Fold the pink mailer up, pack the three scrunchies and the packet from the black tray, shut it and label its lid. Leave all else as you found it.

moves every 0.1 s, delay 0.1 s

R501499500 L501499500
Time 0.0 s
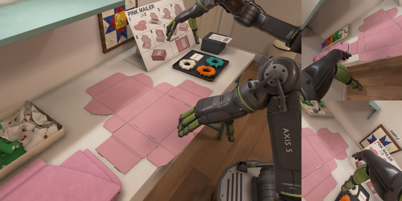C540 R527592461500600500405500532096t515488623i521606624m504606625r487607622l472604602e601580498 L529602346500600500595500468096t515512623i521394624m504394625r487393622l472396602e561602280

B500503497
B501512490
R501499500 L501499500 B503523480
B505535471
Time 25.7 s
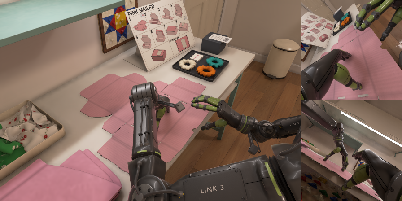C540 R539638397415541531461409514096t515488623i521606624m504606625r487607622l472604602e663635397 L504644399501600502459502409096t516510623i521394624m505393625r488394622l472396602e496608304

R495497502 Lm498501501
R499493501
R500490501 Lt499498500
R500489501
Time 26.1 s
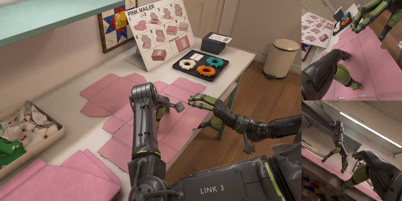C540 R536637399414539533464408514096t515487623i521606624m504606625r487607622l472604602e660636397 L504644399501600502459503409096t516509623i521394624m504393625r488394622l472396602e496608304

R498488502
R497490503t500502501
R496490503 Lt499499500
R495491504t499505502e497503491
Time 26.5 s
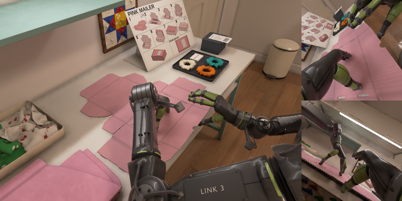C540 R536633399414539533463408514096t515485622i521606624m504606625r487607622l472604602e660636396 L504644399501600502459503409096t516509623i521394624m504393625r488394622l472396602e496608304

R493491505499501499500t499507502 Lm498502500
R492492504t499509503 Lt499499500
R493493504499500499500t500511504e493502498 Lm500503501
R493493504500500499500t501512504 L501507498
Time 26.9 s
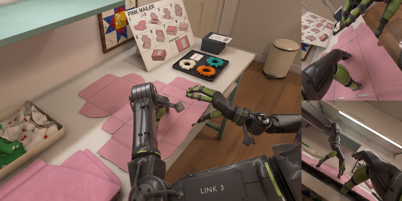C540 R533630401415540533462409515096t514482620i521606624m504606625r487607622l472604602e659638392 L504644399500600502459502409096t515509622i521394624m501393625r488394622l472396602e496608304

R494493504500500499500t501512504 Lm502503501
R495494503
R496496502500500500500t501511503 Lm503503501
Lm503504501
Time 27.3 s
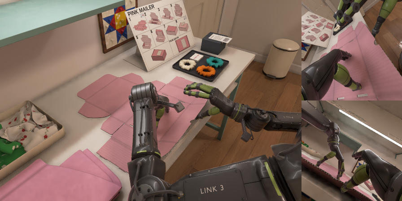C540 R532627402415542533461409515096t515486622i521606624m504606625r487607622l472604602e657639391 L504644399500600502460502409096t514509622i521394624m501393625r488394622l472396602e496608304

Lt501499500m504504501
hold
R498499501 Lt502499501m504504502
Rt500506502
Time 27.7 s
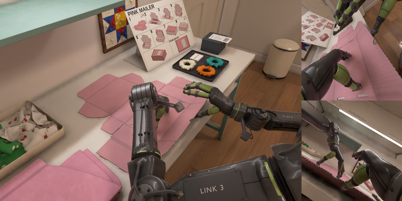C540 R531627402416542533460409515096t515490623i521606624m504606625r487607622l472604602e657639391 L504644400500600502460502409096t515509622i521394624m503393625r488394622l472396602e496608304

hold
Rt500505502
hold
Lt502499500m502504500
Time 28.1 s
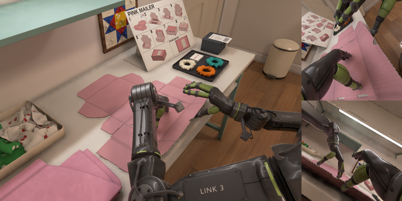C540 R531627402416542533460409515096t515489623i521606624m504606625r487607622l472604602e657639391 L504644400500600503460503408096t515509623i521394624m504393626r488394622l472396602e496608304

Rt501506502
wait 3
Rt500505501
Lt503499500m501503501
hold
Rt500504501 Lm500503501
hold
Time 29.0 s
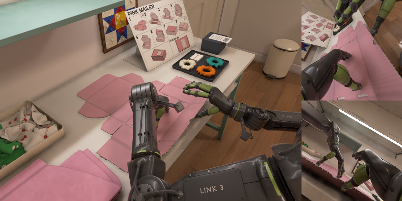C540 R531627402416542533461409515096t515489623i521606624m504606625r487607622l472604602e657639391 L504644400500600502459502409096t515509622i521394624m505394625r488394622l472396602e496608304

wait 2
Lt504499501
Rt500504501
hold
Lm500503501
Lt504499500
Rt500505501
Rt500506502
hold
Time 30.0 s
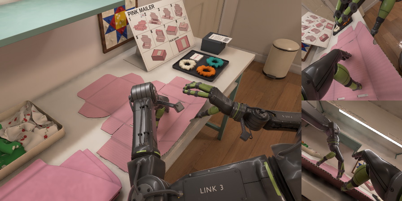C540 R531627402415542533461409515096t515488623i521606624m504606625r487607622l472604602e656639391 L504644400500600503459502409096t515509622i521394624m504394625r488394622l472396602e496608304

Rt500507502
Lm499503501
Rt500507501
Rt500505501
Rt500504500 Lt505499500
Rt500503500
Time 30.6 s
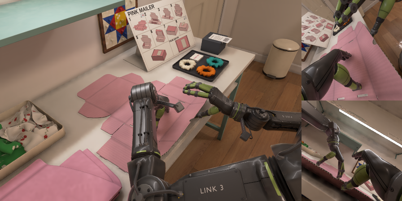C540 R531627402415542533461409515096t515489623i521606624m504606625r487607622l472604602e656639391 L504644399500600503459503409096t515509622i521394624m504394625r488394622l472396602e496608304

Lm500503502
Rt500503501
hold
hold
Lm500503501
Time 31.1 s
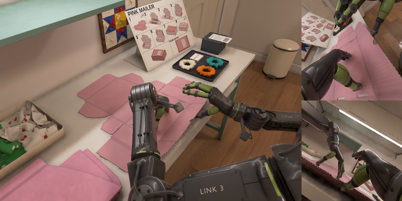C540 R531627402415542533461409515096t515488622i521606624m504606625r487607622l472604602e656639391 L504644399501600503459503409096t516509622i521394624m504394626r488394622l472396602e496608304

Lt503499501
Rt499505501 Lm500503500
hold
Rt499504501 Lt502499500m500502500
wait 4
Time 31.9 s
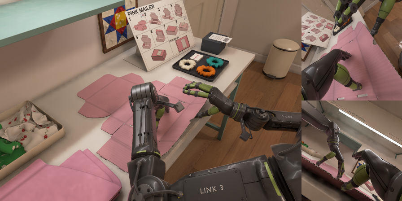C540 R531627402415542533461409515096t515489623i521606624m504606625r487607622l472604602e656639391 L504644399501600503459503409096t516509622i521394624m504394625r488394622l472396602e496608304

hold
Lt502499500
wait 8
Lm500502501
hold
hold
hold
hold
hold
hold
Lm500503502
hold
hold
hold
hold
Lm500503500
hold
R498498501500500499500
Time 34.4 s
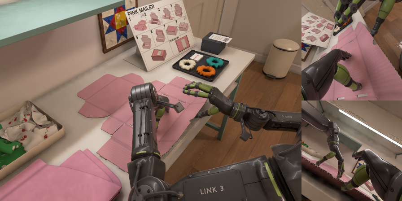C540 R531627402415542533461409515096t515489623i521606624m504606625r487607622l472604602e656639391 L504644399501600503459503409096t516509622i521394624m504394626r488394622l472396602e496608304

R497495502499500498500
R494492505499500498500
R491490506499500497500e488502506
R489489506498500496500
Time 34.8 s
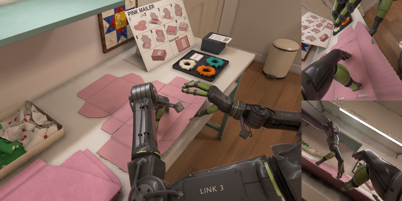C540 R530626403416544532459410516096t515488623i521606624m504606625r487607622l472604602e655639392 L504644399501600503459503409096t516509622i521394624m504394625r488394622l472396602e496608304

R488490507498500495500
R488491508499500495500
R488493507499500496500 Lm501503501
R487495507498500496500
